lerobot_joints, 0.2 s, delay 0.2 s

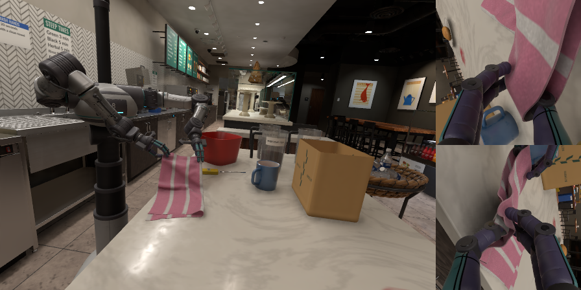R joints 112 -5 41 102 -9 34 -21, 371 118 973, 53 70 -47, 51 19 84, 0, tips 0 -6 97, 8 2 98, -8 1 98. L joints 94 66 63 111 27 27 -111, 432 221 957, 77 -26 -58, -55 19 -82, 0, tips 0 3 98, 8 -3 98, -8 -2 97. Torso joints 368. Camera 1007 -164 1176, -76 61 -22, 61 79 8
{"right_j1.pos": 112.4, "right_j2.pos": -4.8, "right_j3.pos": 41.3, "right_j4.pos": 102.1, "right_j5.pos": -8.8, "right_j6.pos": 34.1, "right_j7.pos": -21.3, "right_grip.pos": 0, "right_thumb_x.pos": 0.0, "right_thumb_y.pos": -5.6, "right_thumb_z.pos": 97.0, "right_index_x.pos": 7.6, "right_index_y.pos": 2.3, "right_index_z.pos": 97.6, "right_middle_x.pos": -7.6, "right_middle_y.pos": 1.4, "right_middle_z.pos": 98.4, "left_j1.pos": 93.6, "left_j2.pos": 66.0, "left_j3.pos": 62.9, "left_j4.pos": 110.7, "left_j5.pos": 26.9, "left_j6.pos": 26.7, "left_j7.pos": -111.1, "left_grip.pos": 0, "left_thumb_x.pos": 0.0, "left_thumb_y.pos": 2.5, "left_thumb_z.pos": 97.7, "left_index_x.pos": 7.6, "left_index_y.pos": -3.1, "left_index_z.pos": 98.3, "left_middle_x.pos": -7.6, "left_middle_y.pos": -1.5, "left_middle_z.pos": 97.0, "t1.pos": 367.6}

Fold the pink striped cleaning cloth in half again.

{"right_j1.pos": 115.0, "right_j2.pos": -3.7, "right_j3.pos": 42.4, "right_j4.pos": 103.1, "right_j5.pos": -6.7, "right_j6.pos": 31.7, "right_j7.pos": -20.1, "right_grip.pos": 0, "right_thumb_x.pos": 0.0, "right_thumb_y.pos": 13.5, "right_thumb_z.pos": 85.5, "right_index_x.pos": 7.6, "right_index_y.pos": -13.0, "right_index_z.pos": 89.3, "right_middle_x.pos": -7.6, "right_middle_y.pos": -15.3, "right_middle_z.pos": 88.9, "left_j1.pos": 97.3, "left_j2.pos": 66.6, "left_j3.pos": 61.5, "left_j4.pos": 112.0, "left_j5.pos": 30.5, "left_j6.pos": 27.4, "left_j7.pos": -113.4, "left_grip.pos": 0, "left_thumb_x.pos": 0.0, "left_thumb_y.pos": -18.1, "left_thumb_z.pos": 84.3, "left_index_x.pos": 7.6, "left_index_y.pos": 14.1, "left_index_z.pos": 88.8, "left_middle_x.pos": -7.6, "left_middle_y.pos": 12.1, "left_middle_z.pos": 89.0, "t1.pos": 367.6}
